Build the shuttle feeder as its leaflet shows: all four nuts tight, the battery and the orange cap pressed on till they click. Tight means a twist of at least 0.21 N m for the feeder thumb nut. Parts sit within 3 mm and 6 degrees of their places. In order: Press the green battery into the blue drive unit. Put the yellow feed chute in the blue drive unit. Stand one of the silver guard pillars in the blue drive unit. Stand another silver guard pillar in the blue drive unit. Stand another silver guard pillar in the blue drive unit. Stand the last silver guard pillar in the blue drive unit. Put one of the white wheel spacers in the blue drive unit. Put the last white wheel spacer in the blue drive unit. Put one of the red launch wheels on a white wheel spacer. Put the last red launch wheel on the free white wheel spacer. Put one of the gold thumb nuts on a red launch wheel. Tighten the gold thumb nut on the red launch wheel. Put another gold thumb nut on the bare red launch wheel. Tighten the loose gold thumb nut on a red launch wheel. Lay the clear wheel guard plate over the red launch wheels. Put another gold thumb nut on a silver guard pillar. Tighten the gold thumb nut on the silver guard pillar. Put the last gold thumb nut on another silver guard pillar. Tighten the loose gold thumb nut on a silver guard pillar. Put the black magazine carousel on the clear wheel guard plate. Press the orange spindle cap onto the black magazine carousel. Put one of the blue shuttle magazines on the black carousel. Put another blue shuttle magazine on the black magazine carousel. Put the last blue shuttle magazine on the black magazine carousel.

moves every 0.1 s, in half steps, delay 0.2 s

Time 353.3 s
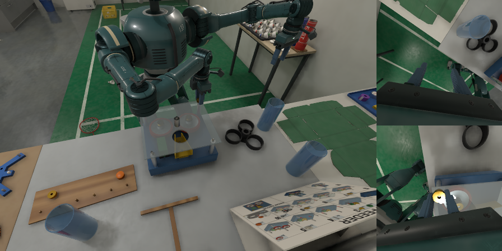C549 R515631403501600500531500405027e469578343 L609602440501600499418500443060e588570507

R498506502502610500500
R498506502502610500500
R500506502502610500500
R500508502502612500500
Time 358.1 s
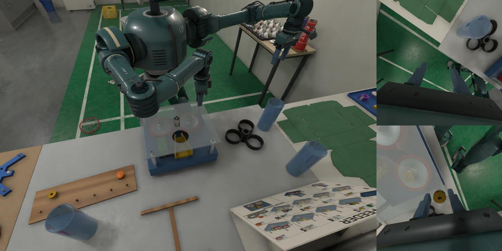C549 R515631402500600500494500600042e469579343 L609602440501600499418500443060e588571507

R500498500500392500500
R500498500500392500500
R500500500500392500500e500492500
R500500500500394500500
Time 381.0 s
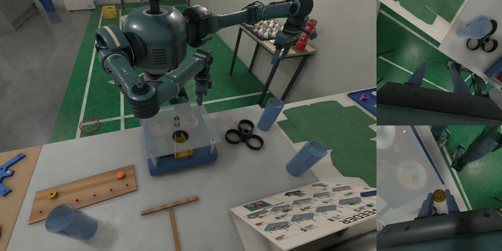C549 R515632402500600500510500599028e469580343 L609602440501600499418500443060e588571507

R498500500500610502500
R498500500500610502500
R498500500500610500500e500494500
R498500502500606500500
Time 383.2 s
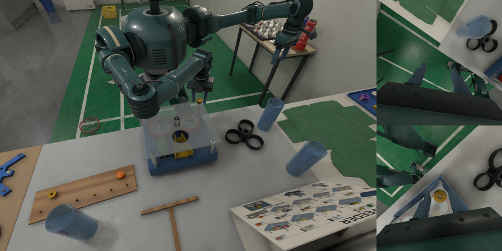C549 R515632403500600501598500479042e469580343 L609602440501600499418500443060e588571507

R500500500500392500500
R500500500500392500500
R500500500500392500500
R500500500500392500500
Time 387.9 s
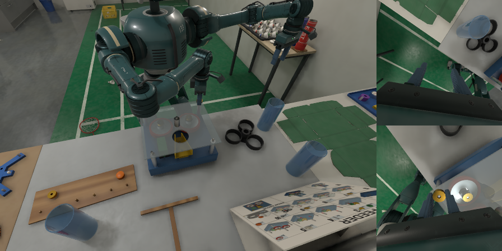C549 R515632403501600500484500401028e469579343 L609602440501600499418500443060e588571507

R502502500500598500500e500494498
R502502500500598500500 Le498494502
R502502500500598500500
R500502500500598500500
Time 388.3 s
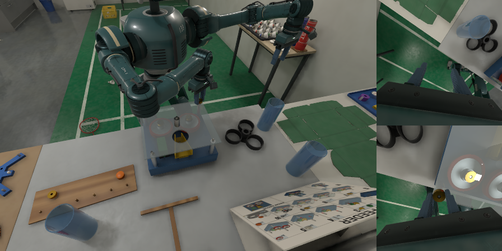C549 R515632403500600500424500435028e469579343 L609602440501600499418500443060e588571507

R500502498500600500500
R500502498500600500500
R500502498500598500500
R500502498500598500500
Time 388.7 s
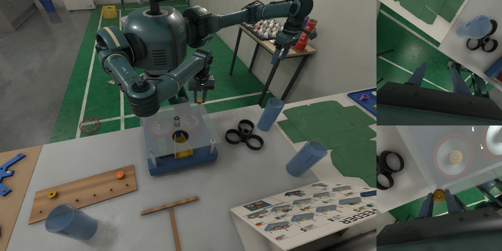C549 R516632402500600499400500492028e469578343 L609601440501600499418500443060e588570507

R500502498500598500500
R498502498500600500500
R498502498500598500500
R498502500500598500500
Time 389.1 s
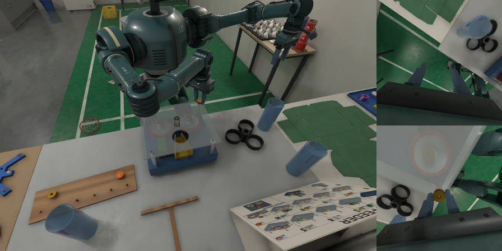C549 R516632402500600500425500566028e469579343 L609602440501600499418500443060e588570507

R500502500500598500500
R498502500500600500500
R498502500500600500500
R498500500500600502500
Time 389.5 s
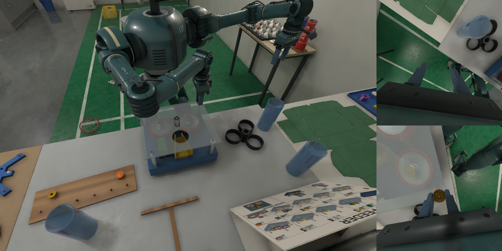C549 R515632402500600500486500599027e469579343 L609602440501600499418500443060e588570507

R500500500500602502500
R502500500500604500500
R500502498500602500500
R500502500500600500500
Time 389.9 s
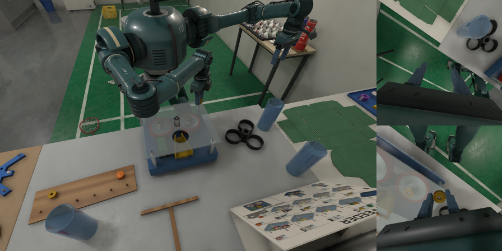C549 R515632402499600500553500585030e469579343 L609602440501600499418500443060e588570507

R500502498500598500500
R500502496500586500500
R500500496500568500500
R498500498500546500500
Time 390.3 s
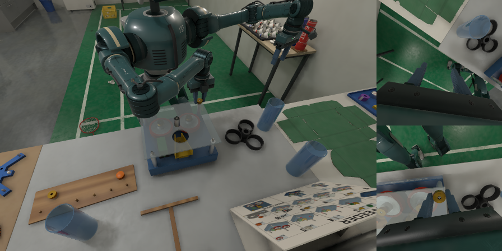C549 R515632403500600501596500529030e469580343 L609602440501600499418500443060e588570507

R500500500500528500500
R500500500500514502500
hold
R500500500
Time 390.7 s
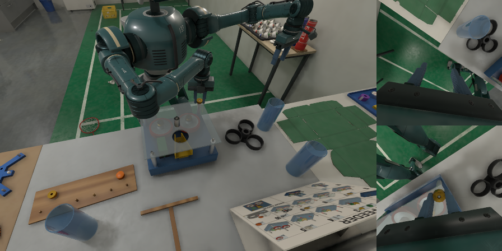C549 R515632402500600501600500494027e469580343 L609602440501600499418500443060e588570507

hold
R500500500500504500500
R500500502500514500500
R498500502500526500500
R500500500500534500500
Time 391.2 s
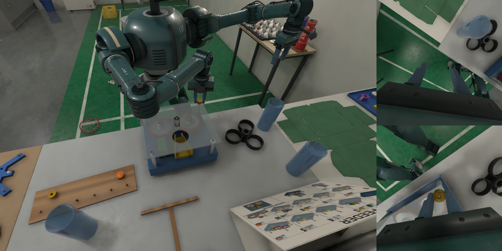C549 R515632402500600501600500492027e469580343 L609602440501600499418500443060e588570507

R500500498500534500500
R500500498500522500500
hold
R500500500500504500500
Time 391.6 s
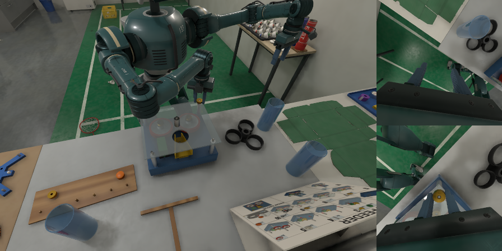C549 R515632402500600501596500472029e469580343 L609602440501600499418500443060e588570507

hold
hold
R500500500500502500517
hold
hold
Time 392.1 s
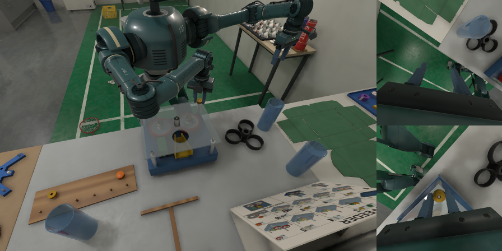C549 R515632402500600501596500471028e469580343 L609602440501600499418500443060e588570507

hold
R500498500
R500488500
R500474500
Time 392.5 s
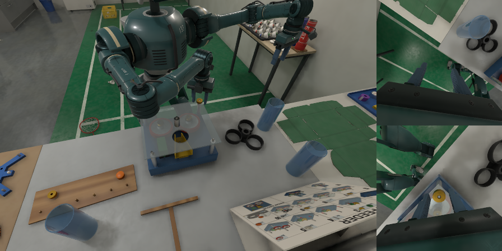C549 R515632402500600501595500470045e469580343 L609602440501600499418500443060e588570507

R498454502
R494442498500498500500
R469454479500486500500
R442472458500472500500
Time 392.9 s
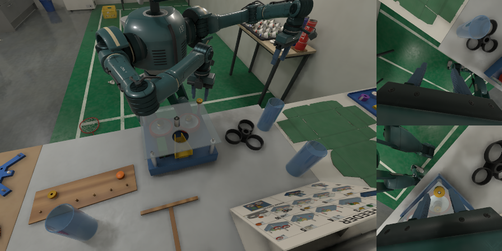C549 R515625403500600501595500470045e469577343 L609602440501600499418500443060e588570507

R426484441500464502500
R419490433500462502500
R421494435500460500500
R422496437500460500500
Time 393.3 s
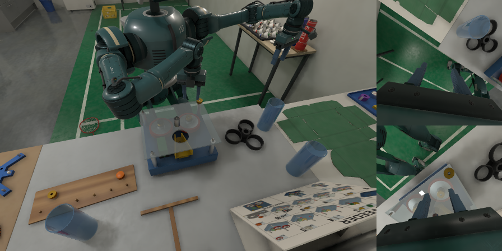C549 R503619393500600501599500490045e457574337 L609602440501600499418500443060e588570507

R422494439500460502500
R420492439500462502500
R418494441500462500500
R416496441498460500500
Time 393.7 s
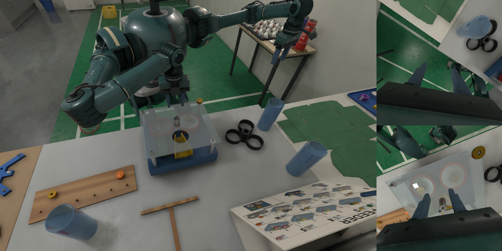C549 R486618380500600501598500519045e433576331 L609602440501600499418500443060e588570507

R414498441498460502500
R414498441500460502500
R412504445500460502500
R412512447500460500500
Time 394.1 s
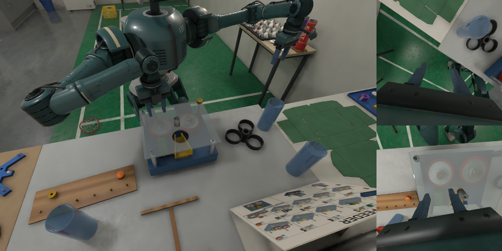C549 R471617369500600500591500542045e406578334 L609602440501600499418500443060e588570507

R412518449500460500500
R414518447498460500500
R416516445498460500500
R418516443498460502500
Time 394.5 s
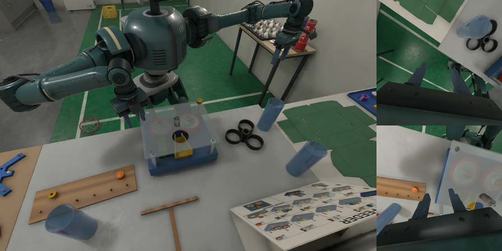C549 R452619357500600501575499566045e379578347 L609602440501600499418500443060e588570507

R416516441500460502500
R416516439500460500500
R416514443500460500500e462492563
R416510447498458500500
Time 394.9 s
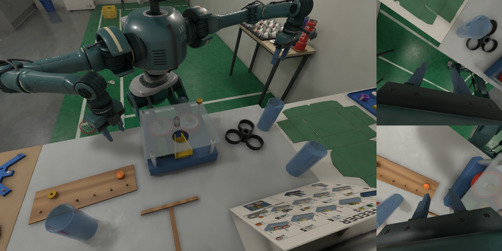C549 R432623344499600501550500586045e363575365 L609602440501600499418500443060e588570507

R416508445498458500500
R414512441500460502500
R414514439500460502500
R414516441498460500500e493502520
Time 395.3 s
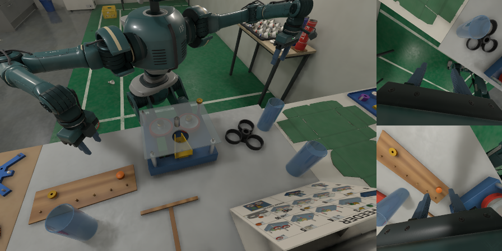C549 R417625333500600500527500596045e356573377 L609602440501600499418500443060e588570507

R414518445498460500500
R412518447498460500500
R416522449500460500500
R424524451500460500500
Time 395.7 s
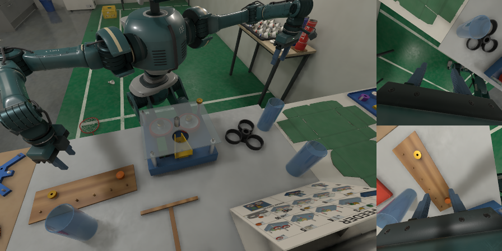C549 R397629320500600500495500600045e354573382 L609602440501600499418500443060e588571507

R434534457500460502500
R442546462498458502500
R449558468498458502500
R457566472498460500500e507514478
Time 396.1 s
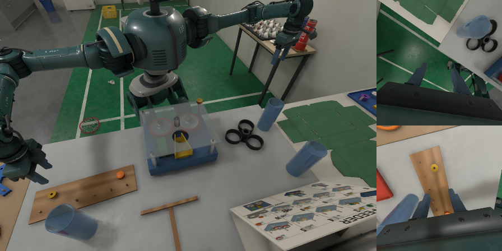C549 R381635310500600500467500594045e355572380 L609602440501600499418500443060e588571507

R465566477500468500500
R475564483500474500500
R484560495
R494554500
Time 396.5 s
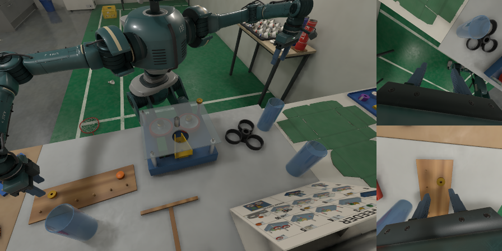C549 R372649304500600500444500583045e356574376 L609601440501600499418500443060e588570507

R498540502498500500500
R500526500
R500512500
R500504500
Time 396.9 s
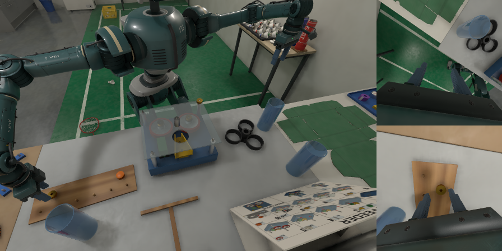C549 R371659304500600499440500580045e358575372 L609602440501600499418500443060e588570507

hold
hold
R498506502
R498514504
R498520506
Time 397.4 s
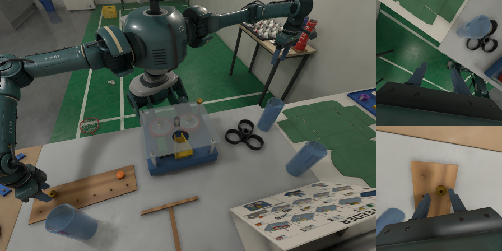C549 R371660304500600499440501580045e358575372 L609602440501600499418500443060e588570507

R498524506
R500524504
R500520502
R500512500
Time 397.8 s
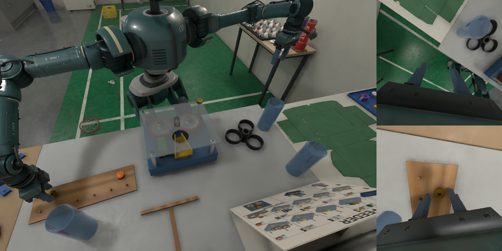C549 R370664305500600499440500580045e359575371 L609602440501600499418500443060e588570507

R500508498
hold
hold
hold
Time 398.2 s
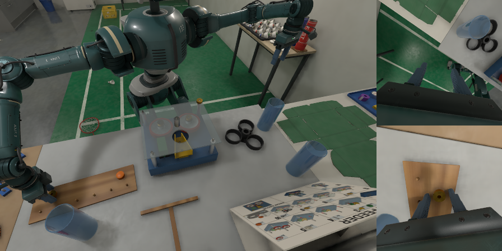C549 R371667305500600499440501580045e359575370 L609602440501600499418500443060e588570507

R500500500500500500493
hold
R500500500500500500493
R500500500500500500493
R500500500500500500493
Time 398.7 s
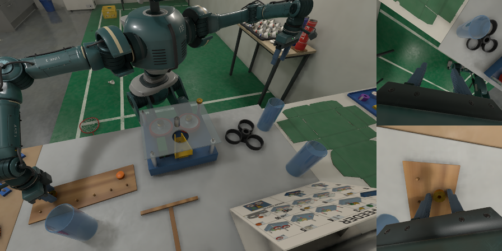C549 R371667305500600499440501580038e360576370 L609602440501600499418500443060e588570507

R500500500500500500493
hold
hold
R500500500500500500493
R500500500500500500504
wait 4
R498492500
R498484500
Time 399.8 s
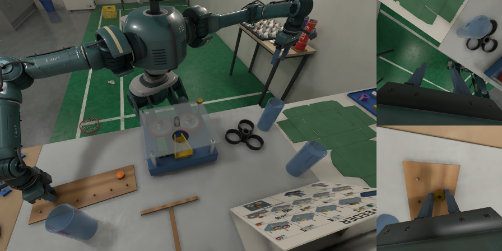C549 R371667305500600499440501580029e360576370 L609602440501600499418500443060e588570507

R498472500
R502460500500498500500e491500518
R506444504500486500500e487500525
R510428508500474500500
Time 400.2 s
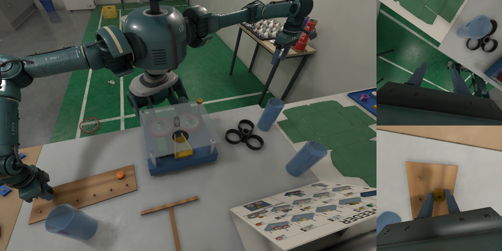C549 R370664305500600499440501580029e359575371 L609602440501600499418500443060e588570507

R514416509500468500500
R516410511502464500500
R520408511502462500500
R525414513500462500500e493500518
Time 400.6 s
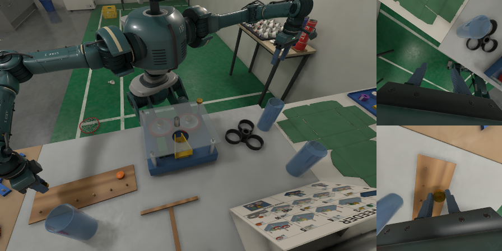C549 R372650306500600499429501570029e356574377 L609601440501600499418500443060e588570507

R535430513500464500500
R545448514500464500500
R559468516502462500500
R569482519502462500500
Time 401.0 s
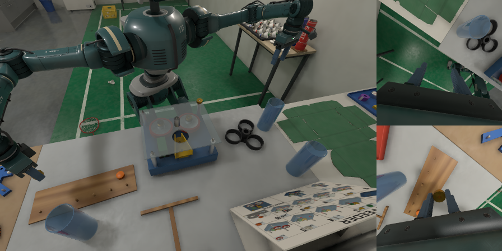C549 R378632309500600499412501548029e354573381 L609602440501600499418500443060e588570507

R575484521500464500500
R577482521500464500500
R579482519500462500500
R583484517500462498500
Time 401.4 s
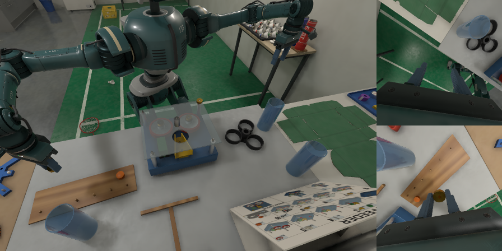C549 R393626314500600499402500520029e355573379 L609602440501600499418500443060e588570507

R581484519502464498500
R577484519502464500500
R579484519500462500500
R583484517500462500500
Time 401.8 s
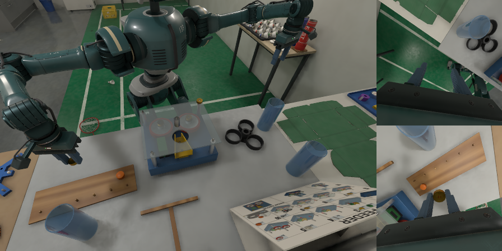C549 R410622318500600500400500492029e358573373 L609602440501600499418500443060e588570507

R581484517500464500500
R579486515500464500500
R577492515500462498500
R577496515500462498500
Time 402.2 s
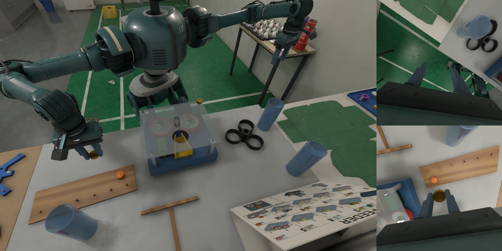C549 R425619321500600499405500469029e364575364 L609602440501600499418500443060e588570507

R571498513500464500500
R567498513500464500500
R567498513500462500500e546504456
R569498515500462500500e550500458 Le498496502
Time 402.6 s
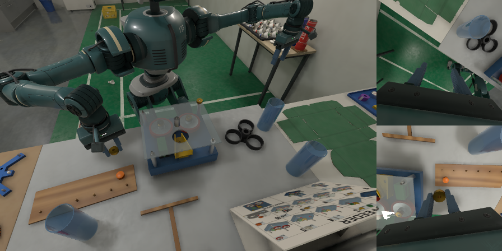C549 R441618324500600499417500444029e372577353 L609602440501600499418500443060e588570507

R573498517500462500500
R575500515500464498500
R571508515500464498500
R561518516500466500500
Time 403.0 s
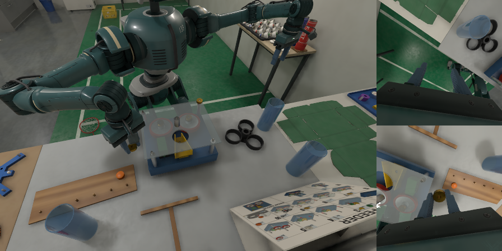C549 R457618328500600500438500421029e383578344 L609602440501600499418500443060e588570508

R541528514500476500500
R520532509500488500500
R506526506
R502516504
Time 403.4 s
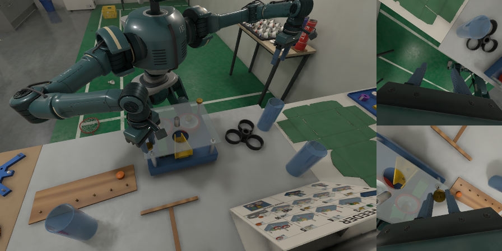C549 R468621331500600500455500411029e394580338 L609602440501600499418500443060e588570508

hold
hold
hold
R498500500500496500500
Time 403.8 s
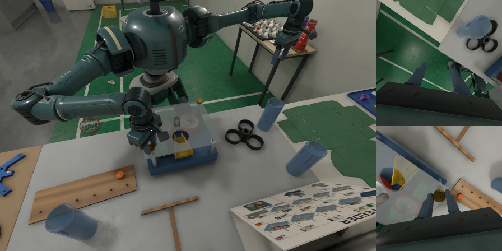C549 R469625332501600500456500410029e394581338 L609602440501600499418500443060e588570508

R498502500500492500500
R500506500500486500500
R500508502500484500500
R500508500500488500500
R500508498500492500500
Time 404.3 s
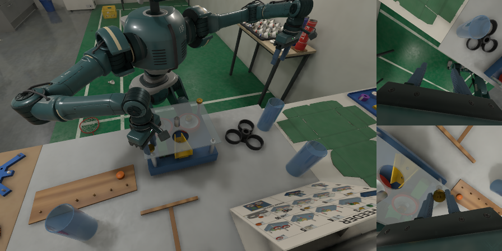C549 R469626332501600500461500408029e394582338 L609602440501600499418500443060e588570508

R500508498
R500506500
R500504500
R500502500
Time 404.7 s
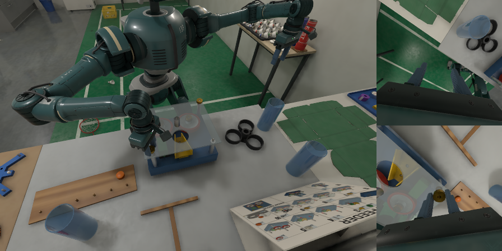C549 R469628332501600500468500405029e394582338 L609602440501600499418500443060e588570508

R500502500
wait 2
R500502502
hold
R500506502
R500508502
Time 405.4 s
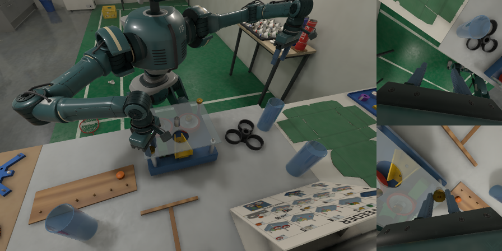C549 R469628332501600500467500405029e394582338 L609602440501600499418500443060e588570508

R498508502
R498506502
hold
hold
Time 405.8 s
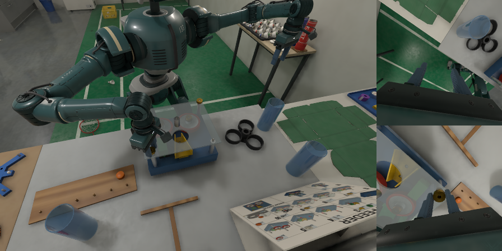C549 R469629332501600499468500405029e394583338 L609602440501600499418500443060e588570508

R498502504
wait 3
R498504502
R496506504
R496506504
R496504506
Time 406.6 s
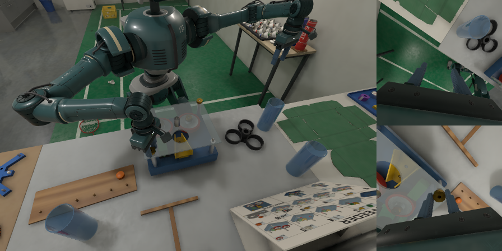C549 R469630332501600499467500405029e394583338 L609602440501600499418500443060e588570508

R496506506
hold
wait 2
R496506506502526502500
R498506506502556502500
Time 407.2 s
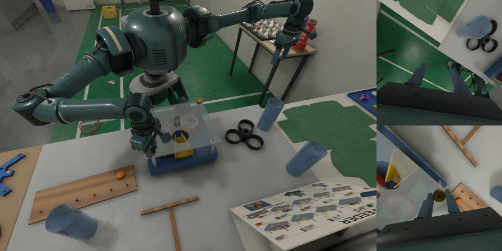C549 R469630332501600499467499405029e393583339 L609602440501600499418500443060e588570508

R498508506504582502500
R498508506504598500500
R498508506502608500500e500496500
R498508506502610500500
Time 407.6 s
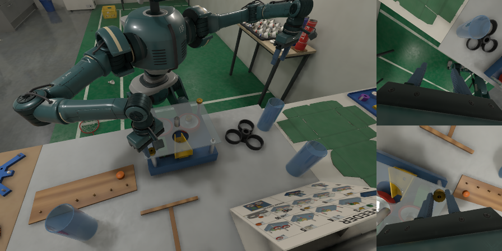C549 R469630331501600499431500428029e394583338 L609602440501600499418500443060e588570507

R500508506504610500500
R500508504504610500500
R500508504502612500500
R500508504502610500500
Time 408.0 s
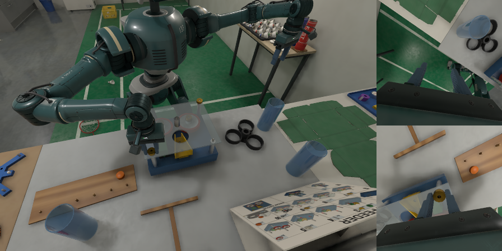C549 R469630331501600499400501499029e394583338 L609602440501600499418500443060e588570507

R500508504502610500500
R500508504502610500500
R500508504502610500500e500498500
R500508504502610500500e500496500 Le502506498
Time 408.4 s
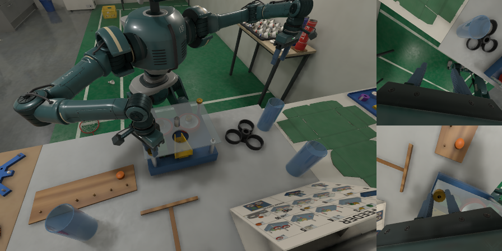C549 R468630331500600499429501570029e394584338 L609602440501600499418500443060e588570508

R500508502502612500500
R500508502502612500500
R500508502500610500500
R500508502500610500500
